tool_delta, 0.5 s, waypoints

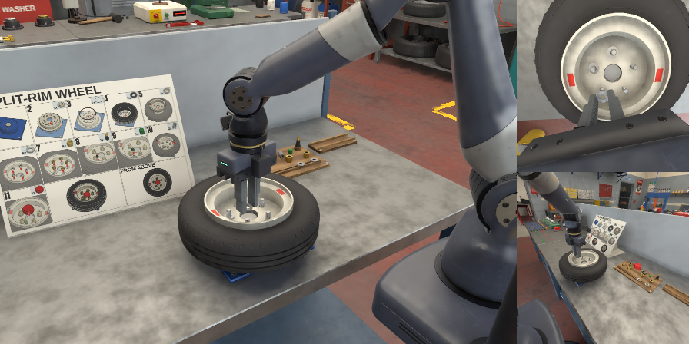R -14 457 709, 0 100 0, 69 0 72, 21. Base. Camera 573, 1 48 88, 100 -2 0

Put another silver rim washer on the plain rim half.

R499498501500500500479 B500500500
